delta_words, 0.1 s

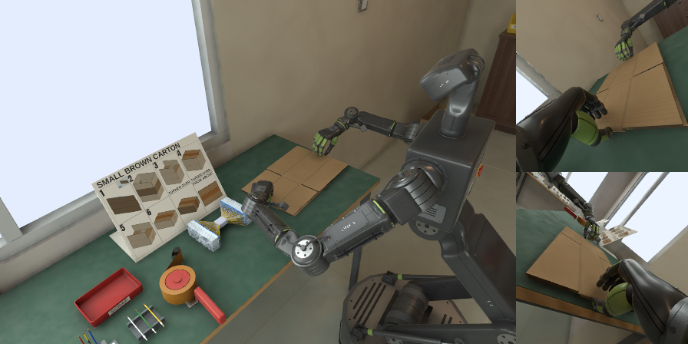R 239 917 1397, -39 88 -27, -72 -47 -50, 23, tips 16 27 125, 21 64 125, 4 65 125, -12 66 122, -28 68 109. L -13 916 1097, 9 88 47, -19 48 -86, 24, tips 15 -25 125, 21 -64 125, 4 -65 125, -12 -65 121, -27 -67 109. Base. Camera 942, -4 58 81, 100 6 0

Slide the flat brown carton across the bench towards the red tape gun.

R right 17 near 32 ccw 9 close 15t503507498i500500500m500500501r500500500l500500500 L right 28 down 3 near 32 cw 7 close 4t505495500i500500500m500500500r500500500l500500500 B500500500
